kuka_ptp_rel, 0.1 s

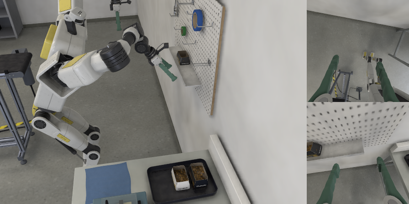R joints 152 37 -103 115 -76 -12 167, 656 -235 332, 64 1 -76, 1 -100 0, 124. L joints 22 139 35 123 -74 52 149, 394 372 404, 0 0 -100, 0 -100 0, 124. Torso joints 445. Camera 370 -1596 1152, 10 80 -59, 99 -15 -3

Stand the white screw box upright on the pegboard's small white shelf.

R: PTP_REL {A1 0.33, A2 3.74, A3 -0.32, A4 1.48, A5 0.25, A6 -0.08, A7 -2.35}
R: GRIP(124.0)
L: PTP_REL {A1 0.05, A2 0.00, A3 0.01, A4 0.02, A5 -0.02, A6 0.03, A7 0.00}
